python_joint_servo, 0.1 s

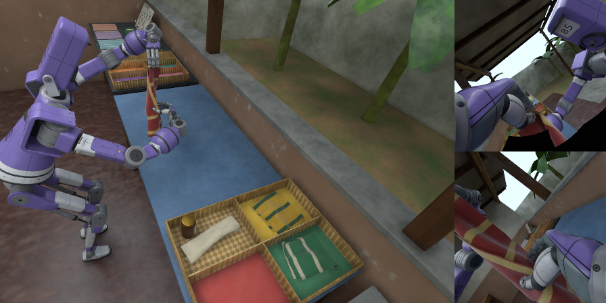R joints 89 19 -51 63 138 -68 8, 538 63 245, -71 71 0, 71 71 0, 42, tips 15 18 125, 21 76 126, 4 75 125, -13 76 122. L joints 131 28 -58 49 144 -98 -57, 532 84 472, -14 -54 -83, 21 80 -56, 0, tips 15 -43 122, 21 -57 125, 4 -55 124, -13 -51 122. Torso joints 374. Base. Camera 279 -1167 1025, 39 64 -66, 89 -44 11
right.servo_j([1.546, 0.339, -0.890, 1.098, 2.405, -1.185, 0.141])
right.gripper.move(0.042)
right.move_thumb(0.015, 0.018, 0.125)
right.move_index(0.021, 0.076, 0.126)
right.move_middle(0.004, 0.075, 0.125)
right.move_ring(-0.013, 0.076, 0.122)
left.servo_j([2.288, 0.494, -1.016, 0.862, 2.511, -1.706, -0.995])
left.gripper.move(0.000)
left.move_thumb(0.015, -0.043, 0.122)
left.move_index(0.021, -0.057, 0.125)
left.move_middle(0.004, -0.055, 0.124)
left.move_ring(-0.013, -0.051, 0.122)
torso.move(0.374)
base.move(0.000, 0.000, 0.000)

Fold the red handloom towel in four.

right.servo_j([1.557, 0.335, -0.884, 1.061, 2.411, -1.222, 0.129])
right.gripper.move(0.044)
right.move_index(0.021, 0.077, 0.126)
right.move_middle(0.004, 0.077, 0.125)
right.move_ring(-0.012, 0.078, 0.122)
left.servo_j([2.289, 0.494, -1.016, 0.861, 2.511, -1.707, -0.996])
left.move_thumb(0.017, -0.054, 0.118)
left.move_index(0.020, -0.047, 0.122)
left.move_middle(0.004, -0.052, 0.123)
